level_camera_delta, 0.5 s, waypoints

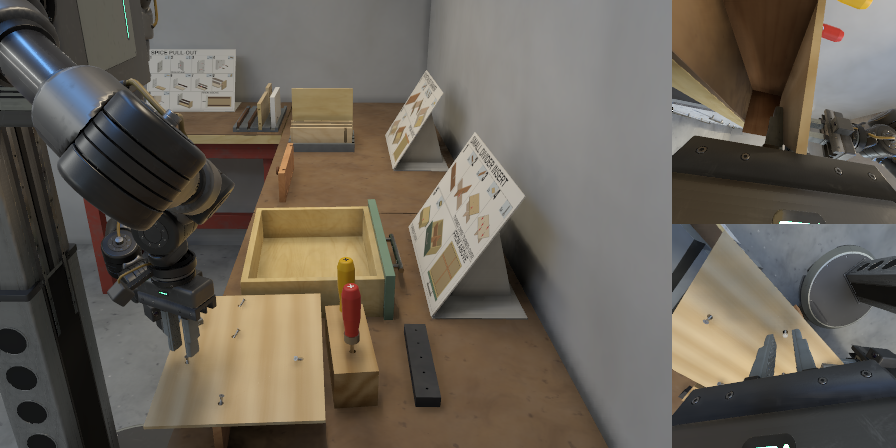R -237 540 715, 0 100 0, -89 1 46, 24. L -248 581 827, 67 0 -74, 0 -100 0, 5. Base. Camera 1469, 0 42 91, 100 0 0

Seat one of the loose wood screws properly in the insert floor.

R523495473501441501503 L500500500500500500495 B500500500
